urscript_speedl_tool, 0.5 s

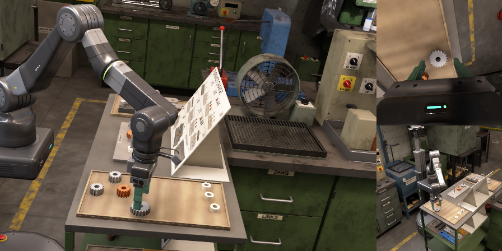R -40 680 1002, 0 100 0, -17 0 -99, 73. Base. Camera 737, 5 41 91, 99 -13 0

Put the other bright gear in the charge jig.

speedl(in_tool([0.001, 0.000, 0.009, 0.00, 0.00, 0.00]), a=5)
rq_move(94)
set_base([0.000, 0.000, 0.000])
